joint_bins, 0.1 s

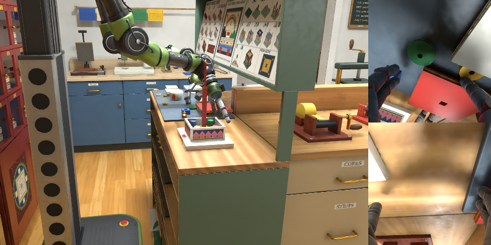R joints -25 18 60 -46 -85 -50, 594 -100 898, 34 -4 -94, 1 100 -4, 126, tips 0 -87 138, 12 83 141, -12 83 141. L joints -4 5 81 5 -52 -154, 544 129 907, -6 -36 -93, 95 26 -17, 101, tips 0 60 145, 12 -58 146, -12 -58 147. Torso joints 816. Base. Camera 202 -1360 1277, 17 94 -30, 98 -18 1

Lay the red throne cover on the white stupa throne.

128 128 128 128 128 128 255 128 128 128 128 128 128 128 128 128 128 128 127 128 128 128 203 128 128 128 128 128 128 128 128 128 128 128 128 128
